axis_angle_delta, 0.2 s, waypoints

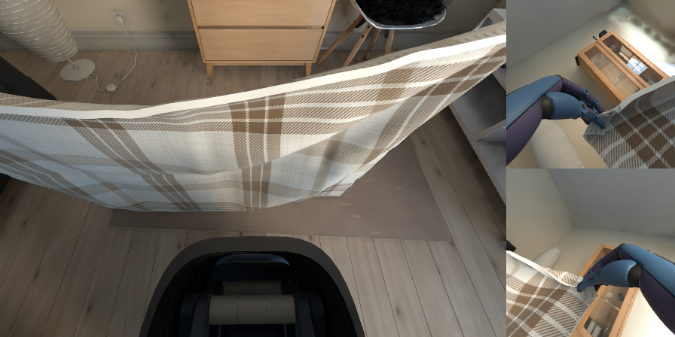R 529 -417 902, 53 75 -40, 23 32 92, 5, tips 16 33 145, 14 53 144, 5 54 143, -11 46 138. L 492 734 899, 76 -36 -54, -49 23 -84, 8, tips 13 -24 144, 24 -46 144, 6 -47 144, -10 -43 138. Camera 275 0 982, 42 -1 -91, -1 -100 1

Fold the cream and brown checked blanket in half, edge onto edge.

right position: 4.4 -0.1 -4.7; rotation: -0.74 0.58 -0.35 2.8; gripper: 0.0; thumb: 0.2 3.2 -0.6; index: 0.4 -2.4 -1.2; middle: 0.0 -1.1 -0.6; ring: 0.0 -0.1 0.0
left position: 4.4 0.1 -4.7; rotation: 0.51 0.85 0.09 3.0; gripper: 0.0; thumb: 0.4 -3.9 -0.5; index: -0.7 2.2 -1.3; middle: -0.1 1.3 -0.8; ring: 0.0 0.4 -0.2
